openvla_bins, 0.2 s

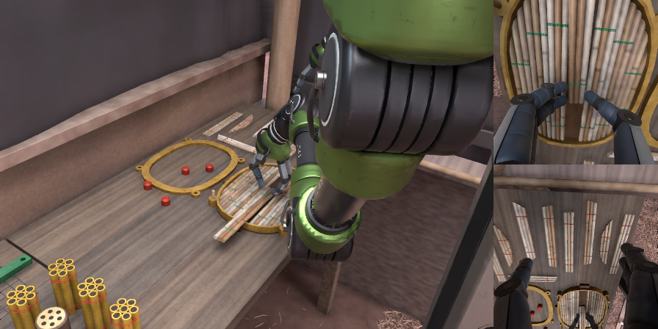R 222 -215 1343, -5 85 52, 90 27 -34, 126, tips 0 -75 146, 12 74 147, -12 74 147. L 58 52 1124, -6 85 52, -85 -31 42, 24, tips 0 21 146, 12 -20 146, -12 -20 146. Base. Camera 675, 5 -85 -53

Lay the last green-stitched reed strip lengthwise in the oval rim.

128 128 128 128 128 128 255 128 128 128 128 128 128 128 128 128 127 129 127 128 128 128 52 128 130 128 128 126 128 128 126 128 128 128 128
